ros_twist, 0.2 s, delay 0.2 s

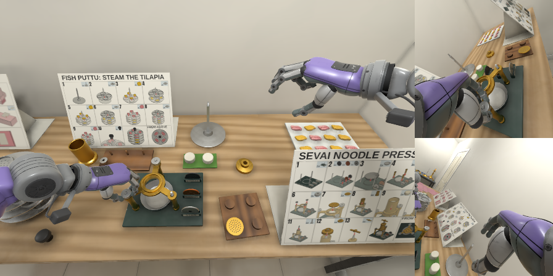R 449 -183 362, 32 38 -87, 56 66 50, 60, tips 15 10 124, 24 85 125, 7 85 125, -10 40 66. L 333 232 121, 0 1 -100, -66 75 1, 18, tips 17 -30 123, 24 -63 124, 5 -64 124, -10 -41 59. Base. Head 0 48. Camera 98 0 621, 67 0 -74, 0 -100 0

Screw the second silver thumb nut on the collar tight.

right_twist: {linear: {x: 0.000, y: 0.000, z: 0.000}, angular: {x: 0.00, y: 0.00, z: 0.00}}
right_gripper: {position: 0.059}
right_thumb: {thumb_x: 0.000, thumb_y: 0.000, thumb_z: 0.000}
right_index: {index_x: 0.000, index_y: 0.000, index_z: 0.000}
right_middle: {middle_x: 0.000, middle_y: 0.000, middle_z: 0.000}
right_ring: {ring_x: 0.000, ring_y: 0.000, ring_z: 0.000}
left_twist: {linear: {x: -0.002, y: -0.002, z: 0.001}, angular: {x: 0.02, y: -0.01, z: -1.32}}
left_gripper: {position: 0.003}
left_thumb: {thumb_x: 0.000, thumb_y: 0.000, thumb_z: 0.000}
left_index: {index_x: 0.000, index_y: 0.000, index_z: 0.000}
left_middle: {middle_x: 0.000, middle_y: 0.000, middle_z: 0.000}
left_ring: {ring_x: 0.000, ring_y: 0.000, ring_z: 0.000}
cmd_vel: {linear: {x: 0.000, y: 0.000}, angular: {z: 0.00}}
head: {pan: 0.00, tilt: 0.00}
